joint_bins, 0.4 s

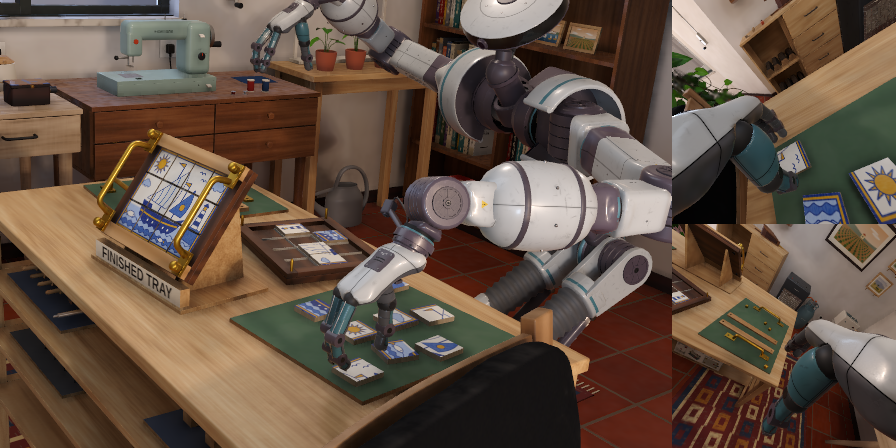R joints 13 91 58 123 95 -85 24, 560 -430 294, 0 0 -100, 98 21 0, 119, tips 21 -14 152, 30 130 154, 6 130 155. L joints 121 78 -82 84 71 -60 30, 793 680 56, 0 0 -100, -94 -34 0, 69, tips 21 -13 153, 30 -102 155, 5 -103 155. Torso joints 281. Base. Camera 1341 1846 693, -37 -87 -32, -93 36 8

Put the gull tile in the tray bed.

128 128 128 128 128 128 128 255 128 128 128 128 128 128 128 128 128 122 128 127 127 126 135 130 148 128 128 128 128 128 128 128 128 128 128 128 128 128
